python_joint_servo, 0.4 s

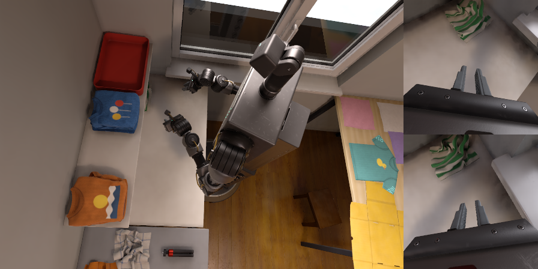R joints -14 4 -12 119 3 -71 0, 425 -200 178, 55 9 -83, 15 -99 0, 21. L joints -7 7 -37 114 9 -66 -2, 411 43 183, 54 -31 -78, -50 -87 0, 21. Torso joints 930. Base. Camera 172 513 1434, 2 -36 -93, -89 -42 14
right.servo_j([-0.240, 0.067, -0.204, 2.081, 0.060, -1.239, 0.002])
right.gripper.move(0.021)
left.servo_j([-0.121, 0.118, -0.648, 1.992, 0.162, -1.150, -0.032])
left.gripper.move(0.021)
torso.move(0.930)
base.move(0.000, 0.000, 0.000)

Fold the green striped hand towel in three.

right.servo_j([-0.240, 0.066, -0.201, 2.079, 0.054, -1.237, 0.005])
left.servo_j([-0.121, 0.118, -0.648, 1.990, 0.160, -1.147, -0.030])
torso.move(0.886)
